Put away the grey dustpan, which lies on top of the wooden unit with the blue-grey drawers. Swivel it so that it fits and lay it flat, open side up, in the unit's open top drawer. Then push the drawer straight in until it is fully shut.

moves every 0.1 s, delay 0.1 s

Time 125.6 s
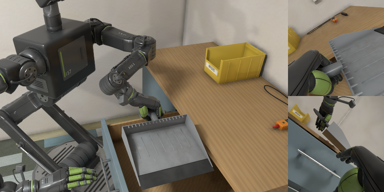C534 R452683396571567523563425521096t515488623i521606624m504606625r487607622l472604602e359613394 L511659443523597487405519475000t513449619i521453623m503448624r488444620l474434609e503615515

L500511501
L500512501499501499500
L499515501
L499516501
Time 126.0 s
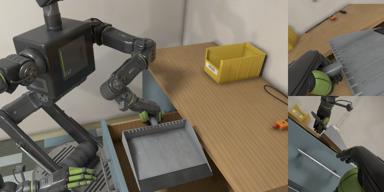C534 R452684396571567523563425521096t515488623i521606624m504606625r487607622l472604602e359613394 L511665442523596487405519476000t513449619i521453623m503448624r488444620l474434609e503618515

L500518502
L500519502499500499500
L501519501
L500519501
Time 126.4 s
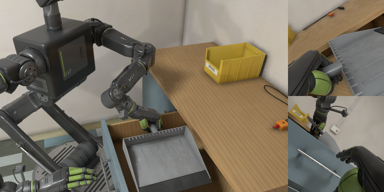C534 R452684396571567523563425521096t515488623i521606624m504606625r487607622l472604602e359613394 L512674443523596487405520476000t513449619i521453623m503448624r488444620l474434609e503623515

L499519501e495517500
L499519501499501499500
L500519501e494519500
L500520501e494524501
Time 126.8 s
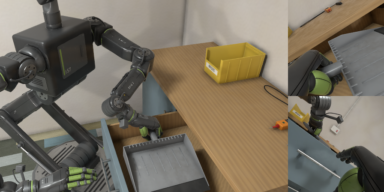C534 R452683396571567523563425521096t515488623i521606624m504606625r487607622l472604602e359613394 L512683443524596487405521477000t513449619i521453623m503448624r488444620l474434609e501629515

L500518500e493523501
L500516501499500499500e492521501
L499515501
L499514501
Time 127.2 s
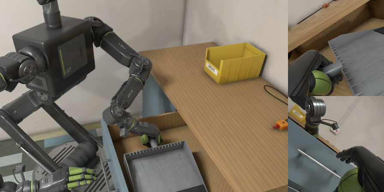C534 R452683396571567523563425521096t515488623i521606624m504606625r487607622l472604602e359613394 L512691442524596487405521477000t513449619i521453623m503448624r488444620l474434609e498639516

L500511501
L500509502e496510501
L499506502
L499505502e496510501
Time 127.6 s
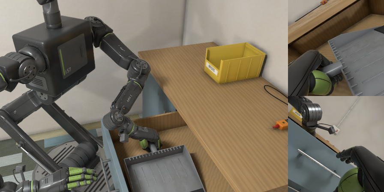C534 R452684396571567523563425521096t515488623i521606624m504606625r487607622l472604602e359614394 L512697443525596487405521477000t513449619i521453623m503448624r488444620l474434609e496643516

L499504501
L500503501500501499500
hold
L500499501500500500500l499500500
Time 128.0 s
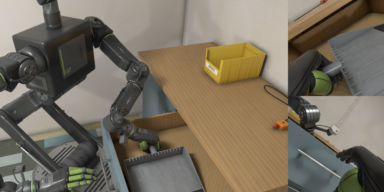C534 R452683396571567523563425521096t515488623i521606624m504606625r487607622l472604602e359613394 L512699443525596486405522477000t513449619i521453623m503448624r488444620l474434609e495646517

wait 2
Ll500501500
hold
L499499501
hold
L500499501
L500499501501500500500
hold
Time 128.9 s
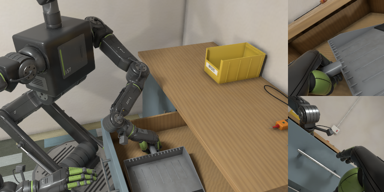C534 R452683396571567523563425521096t515488623i521606624m504606625r487607622l472604602e359613394 L512699443525596486405522477000t513449619i521453623m503447624r488444620l473435609e495646517

hold
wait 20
L500500501
L500502501
L500503501
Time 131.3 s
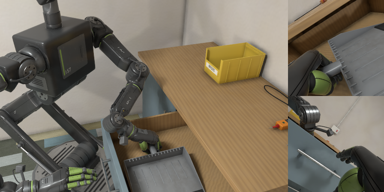C534 R452683396571567523563425521096t515488623i521606624m504606625r487607622l472604602e359613394 L512699443525596487405522477000t513449619i521453623m503447624r488444620l473435609e495646516

L500503501t512481489i499514493m501507497
Lt505493497i500505498m501502499
L499503502t500501500i500499500m500499500r500499500l500499500
Lt500503500i500497500m500497500r500496500l500496500
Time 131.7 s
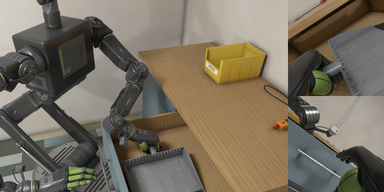C534 R452683396571567523563425521096t515488623i521606624m504606625r487607622l472604602e359613394 L512700443526596487405522477000t513449619i521452624m503447624r488444620l473435609e495647516

Lt500504500i499497499m500497500r500498500l500498500
L501503502i500498500m500497501r500502500l500502500
L501502502t501510503i500493501m500492502r500499500l500501500
Lt502517505i500489502m500490503r500497501l500502500
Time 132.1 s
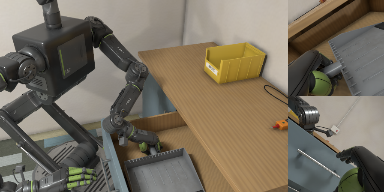C534 R452683396571567523563425521096t515488623i521606624m504606625r487607622l472604602e359614394 L512700443526596487405522477000t512450618i521449623m503446623r488443620l473435609e495647516

Lt503523506i500486502m500489503r500495502
Lt503517504i500492501m501490503
Lt503521504i500494501m501490502r500494501l500495501
Lt502521504m501497500
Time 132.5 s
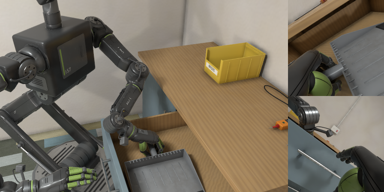C534 R452683397571567523563425521096t515488623i521606624m504606625r487607622l472604602e359614394 L512700443526596487405522477013t515462621i521436625m504434626r488438621l473435609e495647517

L498502500t502527503i500494500m500497499r500492500l500492500
Lt501527503r500494500
L499503501t501528502i500495500m500496500r500494500l500495500
Lt500530500i500494500m500494500r500493500l500494500
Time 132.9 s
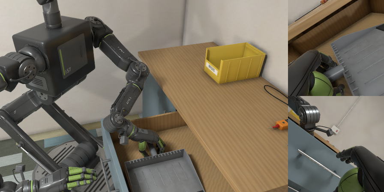C534 R452683396571567523563425521096t515488623i521606624m504606625r487607622l472604602e359614394 L512699443526596487405523477029t517474623i521430625m504429625r488429622l473427609e495646517

L498504501t499529499i500494500m500494500r500494500l500494500
Lt499532498i500492500m500492500r500492500l500493500
L498504501t498531497i500490500m500491500r500491500l500491500
L498504501t498528496i500491500m500491500r500491500l500491500
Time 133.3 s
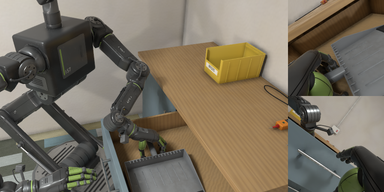C534 R451683396571567523563425521096t515488623i521606624m504606625r487607622l472604602e359614394 L513698443525596487405522477056t519492624i521421625m504421625r488420622l472418609e496646517

L498505501t497522496
Lt496516496
L498505501t496507498
Lt497502499
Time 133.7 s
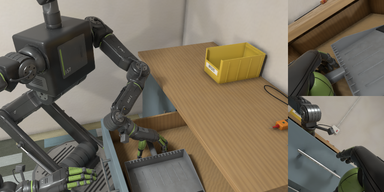C534 R452683396571567523563425521096t515488623i521606624m504606625r487607622l472604602e359614394 L512697443525596487405521477083t518512622i521414625m504413625r488413622l472411609e496646517

Lt496497500
Lt496493500
Lt495492500
Lt495491500
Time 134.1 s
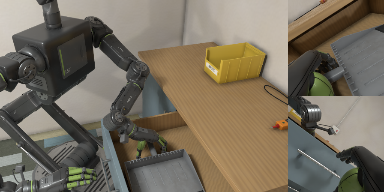C534 R451683396571567523563425521096t515488623i521606624m504606625r487607622l472604602e359614394 L512698442524596486405521477080t517509621i521414625m504413625r488413622l472411609e496646517

Lt494493500
R500499501 Lt495493500
Lt496494500
L501504503
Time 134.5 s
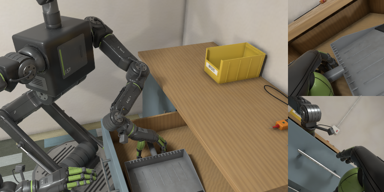C534 R451683396571567523563425521096t515488623i521606624m504606625r487607622l472604602e359613394 L511698442524596487405521477073t514501621i521414625m504413625r488413622l472411609e495646517

Lt497496500
Lt498496501
Lt498496501
Lt498496501
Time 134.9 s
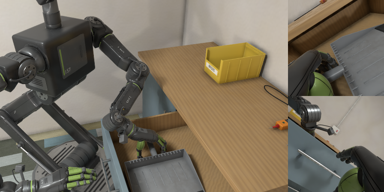C534 R451683396571567523563425521096t515488623i521606624m504606625r487607622l472604602e359613394 L511698442524596487405521477069t513497622i521414625m504413625r488413622l472411609e495646517

hold
R501499500 Lt499497500
L503504503
Lt499497500
Lt500497500
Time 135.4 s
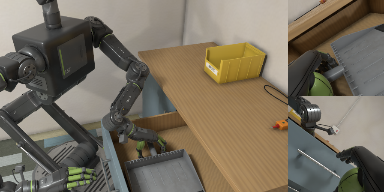C534 R451683396571567523563425521096t515488623i521606624m504606625r487607622l472604602e359613394 L511698442524596487405521477066t513494623i521414625m504413625r488413622l472411609e495646517

Lt500497500
Lt500497500
Lt500497501
Lt501498501
hold
Lt501498501
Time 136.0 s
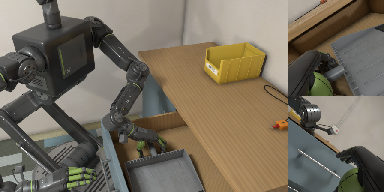C534 R451683396571567523563425521096t515488623i521606624m504606625r487607622l472604602e359613394 L511698443524596487405521477063t514492624i521414625m504413625r488413622l472411609e496646517

hold
hold
hold
Lt501498500
Lt502499500
hold
Lt502499501
hold
Lt502499501
hold
Lt502500500
hold
hold
Lt503500500
Lt503501500
hold
L501504501
hold
hold
Lt503501501
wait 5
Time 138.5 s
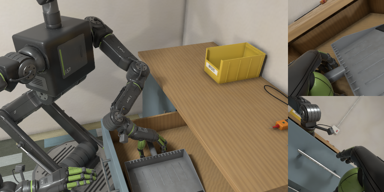C534 R451683396571567523563425521096t515488623i521606624m504606625r487607622l472604602e359613394 L512698443525596487405521478064t515493624i521414625m504413625r488413622l472411609e496646517

hold
hold
Lt504502500
hold
hold
hold
Lt504502500
hold
hold
hold
Lt504502500
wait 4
Lt504503500
hold
L499502501
L498498502i500499500
L496493502
L495488503t499501500m500499500r500499500l500499500
L495482504t497499500
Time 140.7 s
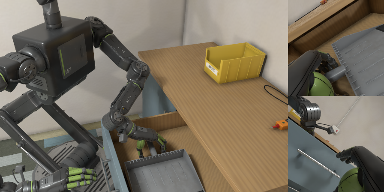C534 R452684396571567523563425521096t515488623i521606624m504606625r487607622l472604602e359613394 L511696443525596487405522478067t519495624i521413625m504413625r488413622l472411609e496646517

L495477504t497500500i500498500m500498500r500498500l500498499
L494473504t498500500
L493470504t499503500i500496500m500496500r500496500l500495498e506485498
L495466506500501500500
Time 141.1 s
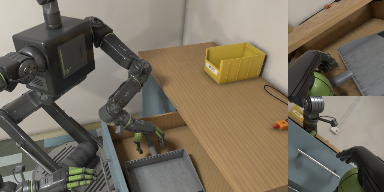C534 R452683396571567523563425521096t515488623i521606624m504606625r487607622l472604602e359613394 L508687445525596487405522477069t516495624i521412625m504412625r488411622l473412609e498643517

L497462508501503501500t499504500i500496500m500496500r500496500l499494498e513472501
L500460510501504501500t500505500i500495500m500495500r500495500l499494498e517460504
L503460511501505501500t500504500e517456507
L504463513502506501500t500505500i500495500m500495500r500495500l500495498e515457510
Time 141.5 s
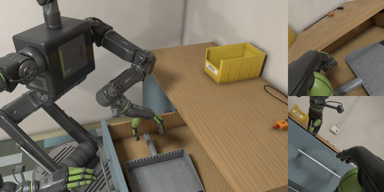C534 R452683396571567523563425521096t515488623i521606624m504606625r487607622l472604602e359613394 L507671447524596487404522481078t515500624i521407625m504407625r487406622l472406608e504631518

L504467514502506501500t500504500m500496500r500496500l500496498e512458512
L505470514502506501500t500504500i500496500m500496500r500496500l500496498e510459515
L506474516502506502500t500504500i500497500m500496500r500496500l500496498
L508478519502506502500i500497500e508461522
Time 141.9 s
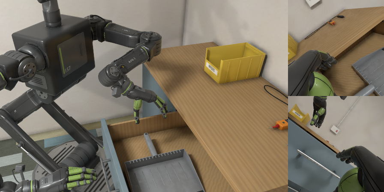C534 R452683396571567523563425521096t515488623i521606624m504606625r487607622l472604602e358613395 L509656453522597487403521490090t515506624i521401625m504401625r487401622l472402606e510612524

L509478522502507501500t500503500i499497500m500496500r500496500l500497498e506455526
L510475526502507501500
L511476529502507502500t500502499i500498499m500497500r500497500l500498499e509480535
L514480531502507502500l499496498
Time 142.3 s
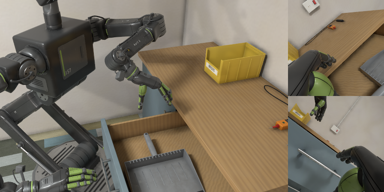C534 R451684396571567523563425521096t515488623i521606624m504606625r487607622l472604602e359614394 L513647462519597488402519501096t515510624i521397625m504396625r487396622l473400605e514597537

L516484532503508501500t500502499m500498500
L517485534503508501500r500499500
R500499501 L517485534502507501500i500495499
L515489532502506501500t500501500
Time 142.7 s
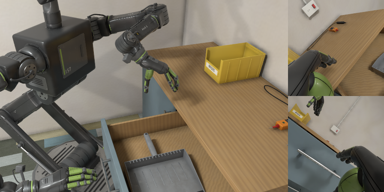C534 R452683396571567523563425521096t515488623i521606624m504606625r487607622l472604602e359614394 L519639476515598489402517513096t515511623i521399626m504394625r487394622l472396603e518593555

L513493528502506501500e498498537
L511495523501505501500
L509496519501503501500
L507497514501502501500
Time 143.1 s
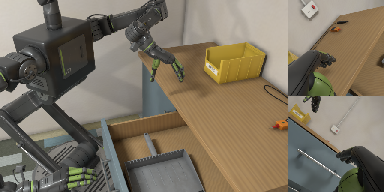C534 R452684396571567523563425521096t515488623i521606624m504606625r487607622l472604602e359614394 L525636488513599490404515523096t515512623i521395624m504394625r487393622l472396603e517593572

L504499510501502500500
L502500506
hold
hold
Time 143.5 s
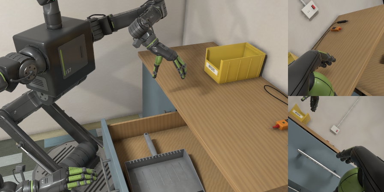C534 R452683396571567523563425521096t515488623i521606624m504606625r487607622l472604602e359614394 L527636493513599491404514525096t515512623i521394624m504394625r487393622l472396603e517593578

hold
hold
hold
L501499501
hold
hold
L500500501
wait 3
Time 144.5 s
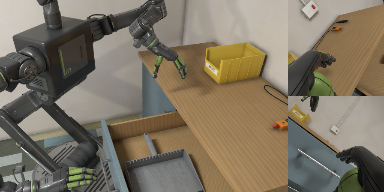C534 R452683396571567523563425521096t515488623i521606624m504606625r487607622l472604602e359614394 L527636493513599491404514525096t515512623i521394624m504394625r487393622l472396603e517593578

hold
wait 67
R502502504
R506505507500500499500
R509509510501500498500
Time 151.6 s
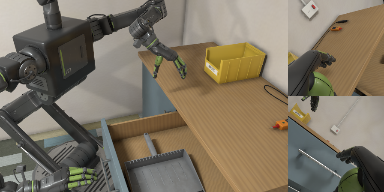C534 R452684397571567523563425521096t515488623i521606624m504606625r487607622l472604602e359614394 L527636493513599491404514525096t515512623i521394624m504394625r487393622l472396603e517593578

R511513512501500497500
R511516514501500497500
R509518515501500497500
R509515515501500497500
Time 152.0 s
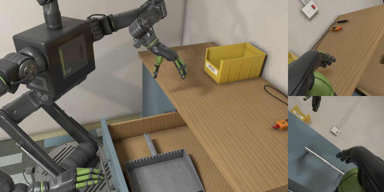C534 R457691402574563524560422519096t515488623i521606624m504606625r487607622l472604602e359625395 L527636493513599491404514525096t515512623i521394624m504394625r487393622l472396603e517593578

R510510513500500497500
R511506511500500498500
R511503509
R510501506
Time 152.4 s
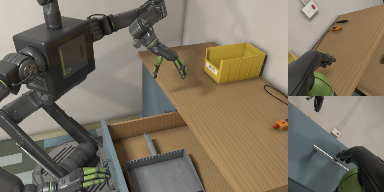C534 R462695408576560525557420519096t515488623i521606624m504606625r487607622l472604602e359634397 L527636493513599491404514525096t515512623i521394624m504394625r487393622l472396603e517593578

R509499504
R510499504
R511498505
R514499506
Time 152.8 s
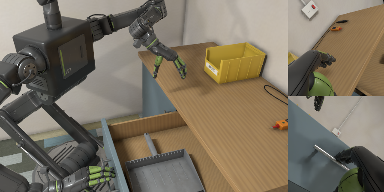C534 R466695409576560525557420519096t515488623i521606624m504605625r487607622l472604602e361638398 L527636492513599492404514525096t515512623i521394624m504394625r487393622l472396603e517593578

R516499507m500502500
R519499507m500503500
R521499508
R523500509m500504500
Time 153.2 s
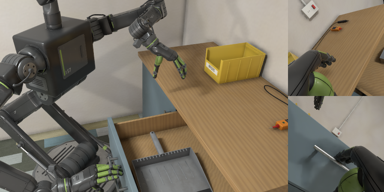C534 R473695411576560525557420519096t515488623i521606624m504604625r487607622l472604602e363642398 L527636493513599491404514525096t515512623i521394624m504394625r487393622l472396603e517593578

R525500509
R527499509m501504500
R527499509
R527499509e520510500
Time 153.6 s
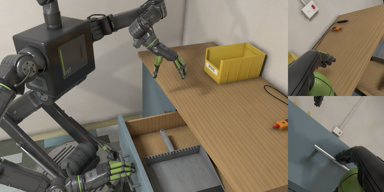C534 R483695415576560525557420519096t515488623i521606624m504605625r487607622l472604602e369649399 L527636493513599491404514525096t515512623i521394624m504394625r487393622l472396603e517593578

R528498510m500504500
R529498510m500504500
R528498510e524507500
R529499510m500505499
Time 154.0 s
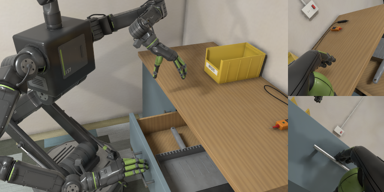C534 R495695419576560525557420519096t515488623i521606624m504605626r487607622l472604602e378653400 L527636493513599492404514525096t515512623i521394624m504394625r487393622l472396603e517593578

R529500510
R529500510m499506499e526507502
R528499509
R528498509e526503502
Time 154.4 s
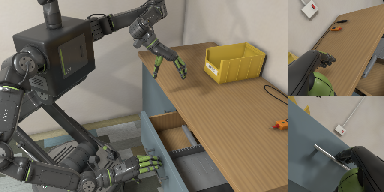C534 R507696422576560525557420519096t515488623i521606624m505607625r487607622l472604602e388657400 L527636493513599492404514525096t515512623i521394624m504394625r487393622l472396603e517593578

R528498510
R529498510
R529498510m498505499
R528498510
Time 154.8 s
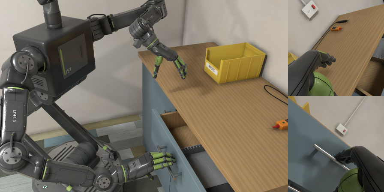C534 R519696426576560525557420519096t515488623i521606624m505606625r487607622l472604602e400659402 L527636493513599492404514525096t515512623i521394624m504394625r487393622l472396603e517593578

R527499510e527501506
R525498509
R524498508
R523498508m499504499
